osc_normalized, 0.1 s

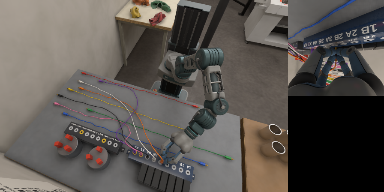R 763 167 88, 73 -36 -58, 68 44 59, 8, tips 0 -12 158, 13 0 158, 0 14 159, -14 0 158. Base. Camera 929 117 806, -52 -22 -83, -42 91 2

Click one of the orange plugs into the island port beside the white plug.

[0.000, 0.000, 0.000, 0.000, 0.000, 0.000, 1.00, 0.000, 0.000, 0.000, 0.000, 0.000, 0.000, 0.000, -0.009, -0.007, 0.006, 0.000, -0.006, 0.000, 0.000, 0.000]
